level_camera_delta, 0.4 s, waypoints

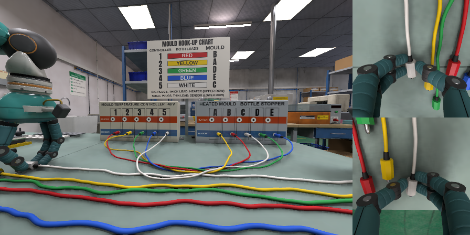R 390 109 192, 9 100 0, 2 0 100, 10, tips 0 -13 145, 12 13 146, -12 14 147. L -315 108 250, -8 100 1, -15 0 -99, 10, tips 0 14 145, 12 -13 146, -12 -14 147. Base. Camera 127, 0 5 100, 100 0 0

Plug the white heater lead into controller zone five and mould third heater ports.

R500489499500500500490t500517492i500488496m500484494 L500488500500500500490t500485494i500510496m500514495 B500500500
